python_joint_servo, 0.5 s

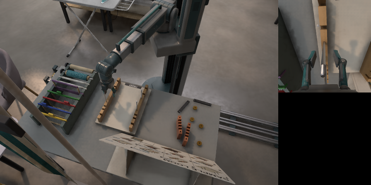R joints -42 88 85 85 0 -88 -15, 515 425 92, 0 0 -100, -85 53 0, 52. Torso joints 704. Base. Camera 491 1188 1109, -13 -58 -81, -97 22 -1
arm.servo_j([-0.741, 1.532, 0.085, 0.085, -0.002, -1.532, -0.270])
arm.gripper.move(0.052)
torso.move(0.704)
base.move(0.000, 0.000, 0.000)

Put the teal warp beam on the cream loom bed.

arm.servo_j([-0.667, 1.632, 0.087, 0.087, -0.002, -1.631, 0.165])
